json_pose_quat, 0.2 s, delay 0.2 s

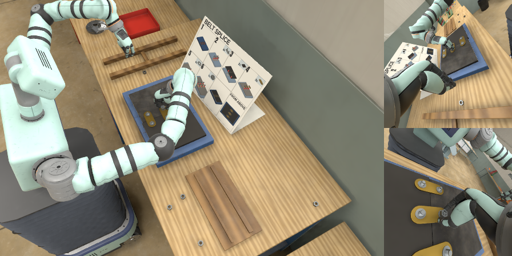R 518 16 910, 0 0 -100, -77 64 0, 11, tips 13 22 105, 13 55 106, 6 37 62. L 470 271 1004, -1 1 -100, -42 91 1, 0, tips 11 -40 102, 18 -37 104, 3 -41 105. Base. Camera 290 -717 1887, 25 50 -83, 90 -44 0
{"right": {"position": [0.518, 0.016, 0.910], "rotation": [0.003, 0.427, -0.904, 0.001], "gripper": 0.011, "thumb": [0.013, 0.022, 0.105], "index": [0.013, 0.055, 0.106], "middle": [0.006, 0.037, 0.062]}, "left": {"position": [0.470, 0.271, 1.004], "rotation": [0.005, 0.215, -0.976, -0.005], "gripper": 0.000, "thumb": [0.011, -0.040, 0.102], "index": [0.018, -0.037, 0.104], "middle": [0.003, -0.041, 0.105]}, "base": [0.000, 0.000, 0.000]}

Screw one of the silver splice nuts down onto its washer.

{"right": {"position": [0.518, 0.016, 0.911], "gripper": 0.000, "thumb": [0.013, 0.032, 0.102], "index": [0.015, 0.042, 0.103], "middle": [0.006, 0.037, 0.060]}, "left": {"thumb": [0.014, -0.047, 0.099], "index": [0.017, -0.033, 0.102], "middle": [0.004, -0.037, 0.103]}}
